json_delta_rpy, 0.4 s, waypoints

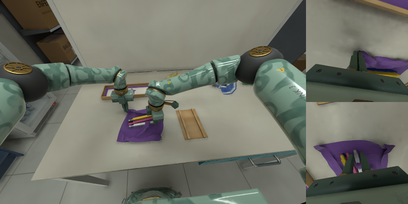R 457 -50 831, 0 0 -100, -100 -10 0, 21. L 554 115 822, -18 0 -98, 1 -100 0, 2. Base. Head -6 49. Camera 169 -8 1310, 66 -6 -75, -10 -100 0

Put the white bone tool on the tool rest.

{"right": {"position": {"x": 0.1, "y": 0.1, "z": -4.6}}, "left": {"position": {"x": 0.1, "y": 0.0, "z": -0.1}, "grip": 0.05}, "base": {"forward": 0.0, "left": 0.1, "turn_left": 0.0}}
